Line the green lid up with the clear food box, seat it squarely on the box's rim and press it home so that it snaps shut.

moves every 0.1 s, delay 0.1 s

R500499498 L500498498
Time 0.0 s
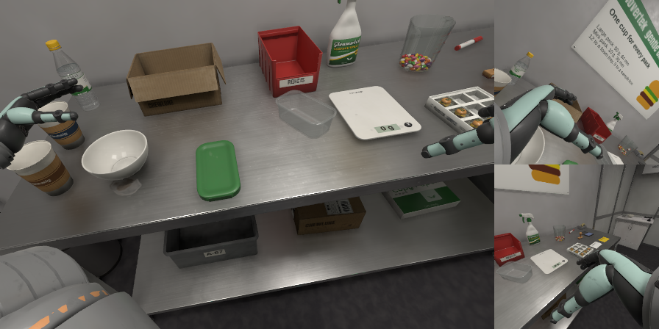C547 R554548303467575558587500550081t513490603i518589604m503589605e613530234 L425551340592501539539504408080t513510603i518411604m503411605e388591239

Lt500501500i500498500
Lt500507497i500492496m500495498
Lt500513493i500486493m500489494
Lt499517489i500482488m500482489
Lt500515488i500485489m500487490
Li500490491m500491492
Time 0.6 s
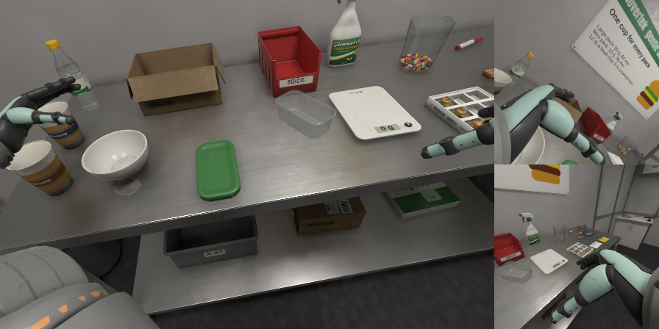C547 R554548303467575557587500550081t513490603i518589604m503589605e613530234 L425551340592501539539504408080t513522598i518400599m503401600e388591239

Lt500505495i500493493m500494494
Lt500502498m500496497
Li500501499m500499500
L504500499502501503500t500499501i500502501
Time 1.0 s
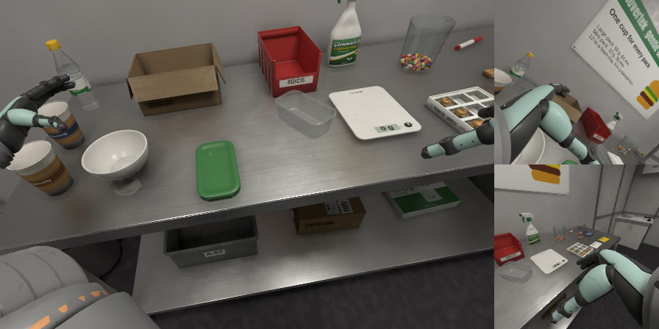C547 R554548303467575557587500550081t513490603i518589604m503589605e613530234 L425551340592501539539504408080t512531589i518390591m503390591e388591239

L511502500504503507500
L516503501506505511500
L518503501507506513500
L518504501508506514500
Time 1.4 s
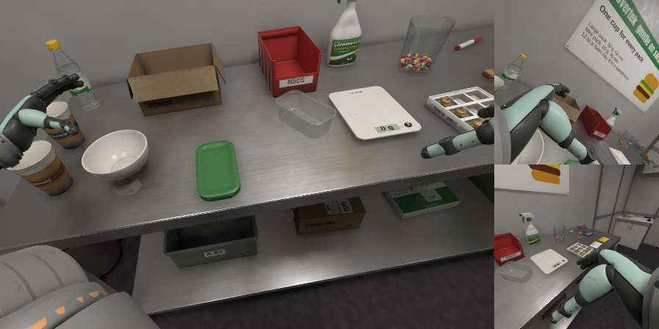C547 R554549303467575557587500550081t513490603i518589604m503589605e613531234 L429553341593508536534513407080t512530590i518392591m503391592e388593242

L517504501508506515500
L516504501508507516500
L516503501509507516500
L516503501509507515500
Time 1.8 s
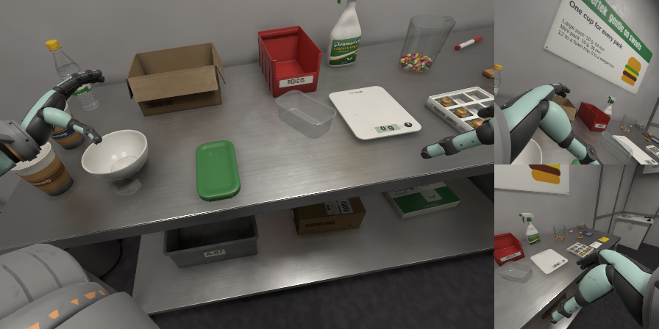C547 R554548303467575557587500550081t513490603i518589604m503589605e613530234 L436556342592526529520531407080t512530590i518392591m503391592e388595249

L515504501508506515500
L514504500508506516500
L514503500508507516500e498499517
L514503500508507515500
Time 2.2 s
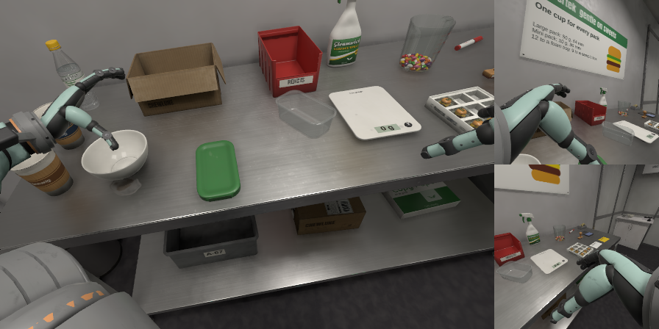C547 R554548303467575557587500550081t513490603i518589604m503589605e613530234 L443559342587544524502545411080t512530590i518392591m503391592e387595255

L514504501509507515500
L513504501509506516500
L513504500508506516500
L513504500508507515500
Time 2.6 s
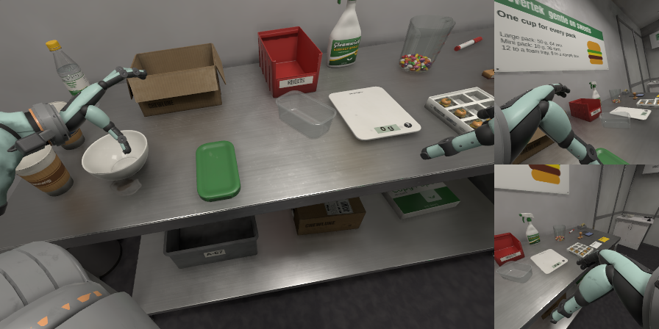C547 R554549303467575557587500550081t513490603i518589604m503589605e613531234 L449562343577560523481555418080t512530590i518392591m503391592e386594263

L513504500508507515500
L513505500508506516500
L513505500509506515500
L512505500509507515500
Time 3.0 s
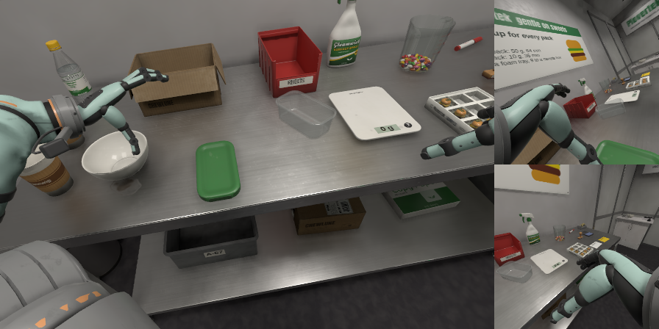C547 R554549303467575557587500550081t513490603i518589604m503589605e613531234 L454565344563574524460557428080t512530590i518392591m503391593e384590269

L512506500508507515500
L512506500508506516500e499492517
L512506500508506516500
L512507501509507515500
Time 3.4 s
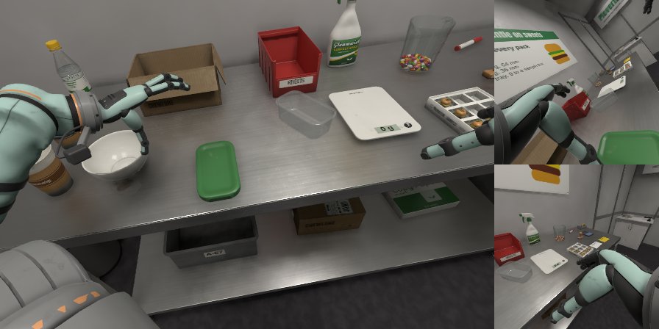C547 R554549303467575557587500550081t513490603i518589604m503589605e613531234 L459569345546584528440553441080t512530590i518392591m503391593e383586276

L512508500509507515500
L512508500508506515500
L512508500508506515500
L511509501508507516500
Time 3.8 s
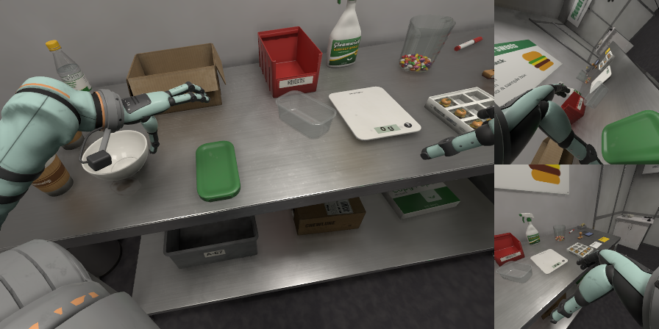C547 R554549303467575557587500550081t513490603i518589604m503589605e613531234 L464574346529589536423544454080t512530590i518392591m503391593e383582283

L511511501509507516500
L511512501509507515500
L510512501508506515500
L509513501508506515500
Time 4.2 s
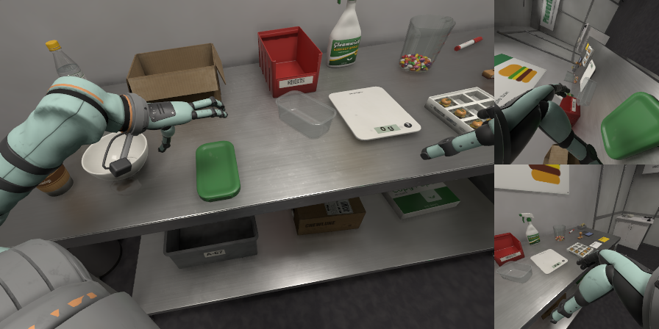C547 R554549303467575557587500550081t513490603i518589604m503589605e613530234 L468579348512588545410529468080t512530590i518392591m503391593e383577290

L508515501508507515500e505493515
L507516501508507514500
L506517501508506513500
L505517502506504511500
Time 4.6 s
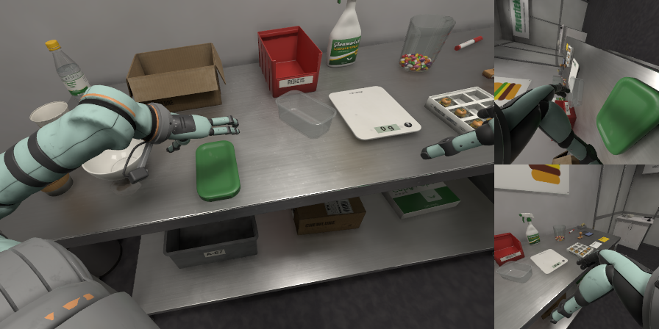C547 R553549303467575557587500550081t513490603i518589604m503589605e612530234 L471586349497583555403510480080t512530590i518392591m503391593e385573296

L503518503503503507500
L501514502502502503500
hold
hold
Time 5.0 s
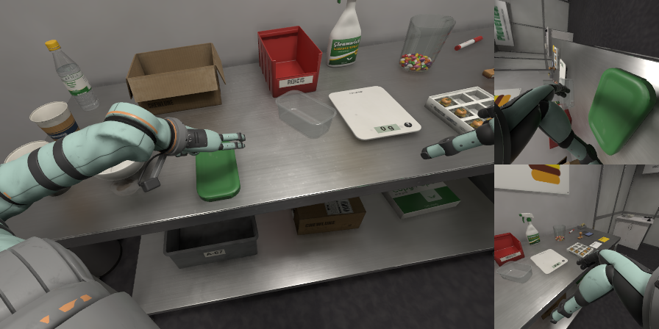C547 R553549303467575557587500550081t513490603i518589604m503589605e612530234 L472594351491579561401500485080t512530590i518392591m503391593e386573298

hold
hold
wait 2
L500497498
hold
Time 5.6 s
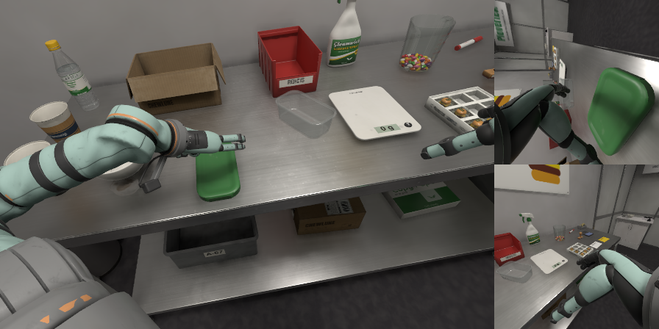C547 R553549303467575557587500550081t513490603i518589604m503589605e612530234 L472594351491579561401500485080t512530590i518392591m503391593e386573298

hold
hold
L501507502t500497502i500501500
L501515506500499500500t500496503i500504502m500502501
L500520506t500499501i500503502m500503502
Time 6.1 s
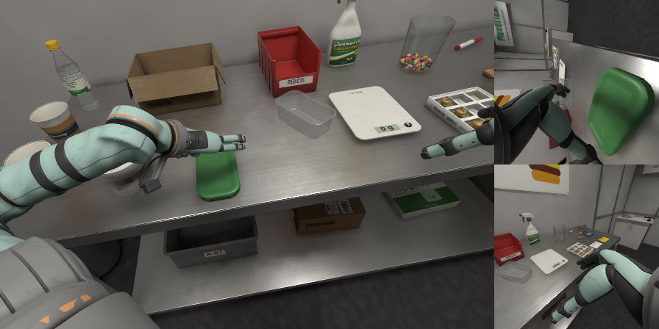C547 R553548303467575557587500550081t513490603i518589604m503589605e612530234 L472596352491579561401500485080t512530590i518392592m503391593e386574298

L500521504t500499501i500501501m500501501
L500519503t500494504i500504502m500503501
L500516501t500499501i500499500m501500500
L500513499t500496503i500503502m500503501
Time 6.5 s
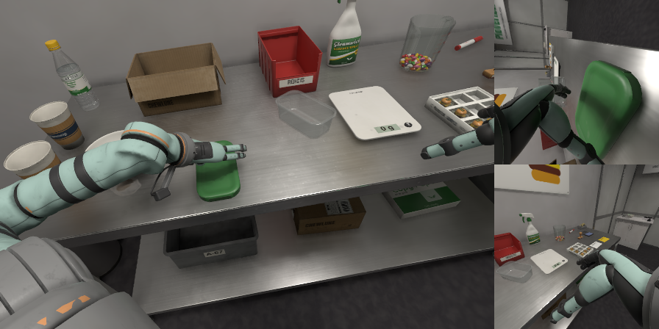C547 R553548303467575557587500550081t513490603i518589604m503589605e612530234 L472605354490579561401500484080t512527593i518395593m503393594e388580296

L500509498t500502499i500499500m500500501
L500504499t500498502i500502501m500501501
Lt500502498i500498499m500499500
Lt500502499
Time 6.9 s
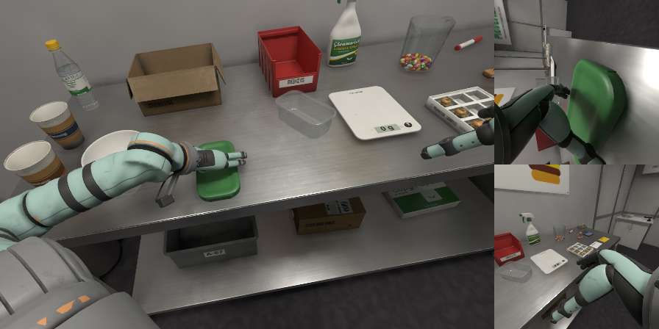C547 R553548303467575557587500550081t513490603i518589604m503589605e612530234 L472610355490579561401500484080t512525595i518396594m504395595e388583294

hold
Lt502500501i501504503
Lt503493505i501504503
Lt504487508i501510505
Lt504490506i501510504
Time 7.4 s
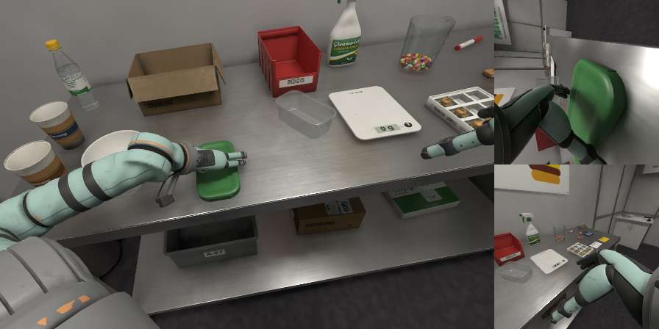C547 R553548303467575557587500550081t513490603i518589604m503589605e612530234 L472610355490579561401500484080t514525595i518397596m504394595e388583294

Lt502491504i500510504
Lt503494503i500510503
Lt503495502i500510503
Li500510503
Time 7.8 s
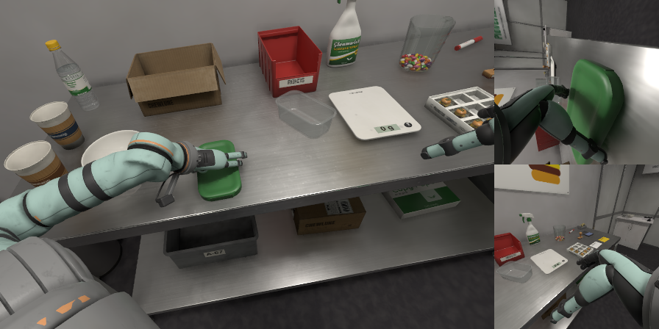C547 R553549303467575557587500550081t513490603i518589604m503589605e612530234 L472610355490579561401500484080t516517600i519405599m504394595e388583295

R500498499 L500499498t501495502i501510503
hold
Lt499494502
L500499499500500500500
